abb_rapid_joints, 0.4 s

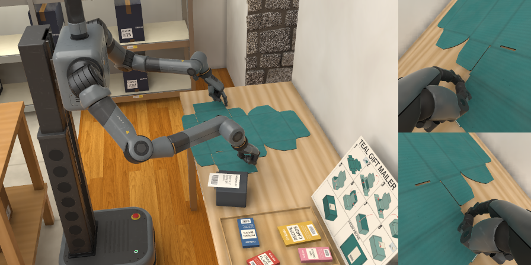R joints 28 32 -26 80 41 -64 -1, 638 -236 818, -13 -6 -99, 89 43 -15, 0, tips 36 78 95, 30 113 119, 6 40 65, -13 38 59. L joints 16 38 -23 94 34 -67 13, 585 279 820, -16 5 -99, -96 23 17, 0, tips 35 -77 95, 30 -112 120, 6 -40 65, -13 -37 59. Torso joints 699. Base. Camera 319 -1680 2021, 8 81 -57, 99 -12 -3
T_ROB_R: MoveAbsJ [27.5,31.9,-26.3,80.1,41.2,-63.9,-1.4], vmax, fine, tool0;
T_ROB_R: g_MoveTo 0.0;
T_ROB_R: Set_thumb [35.6,77.6,94.6];
T_ROB_R: Set_index [29.8,112.7,119.5];
T_ROB_R: Set_middle [5.6,40.2,64.7];
T_ROB_R: Set_ring [-13.0,37.6,59.3];
T_ROB_L: MoveAbsJ [16.2,37.7,-23.5,94.1,34.2,-67.0,13.1], vmax, fine, tool0;
T_ROB_L: g_MoveTo 0.0;
T_ROB_L: Set_thumb [35.1,-77.4,94.5];
T_ROB_L: Set_index [29.8,-112.2,119.6];
T_ROB_L: Set_middle [5.6,-40.0,64.9];
T_ROB_L: Set_ring [-13.0,-37.4,59.1];
Set_torso [698.8];
Set_base [0.0,0.0,0.0];

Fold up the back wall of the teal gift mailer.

T_ROB_R: MoveAbsJ [13.8,35.8,-24.4,99.1,36.3,-67.9,5.8], vmax, fine, tool0;
T_ROB_R: Set_thumb [35.6,77.7,94.5];
T_ROB_R: Set_index [29.6,108.1,121.6];
T_ROB_R: Set_middle [5.6,40.0,65.4];
T_ROB_R: Set_ring [-12.8,37.4,59.7];
T_ROB_L: MoveAbsJ [5.8,41.4,-21.3,106.5,33.8,-68.3,13.4], vmax, fine, tool0;
T_ROB_L: Set_thumb [35.2,-78.2,93.7];
T_ROB_L: Set_index [29.6,-106.9,121.7];
T_ROB_L: Set_middle [5.6,-40.1,65.4];
T_ROB_L: Set_ring [-12.8,-36.6,59.8];
Set_base [-0.1,0.0,0.0];
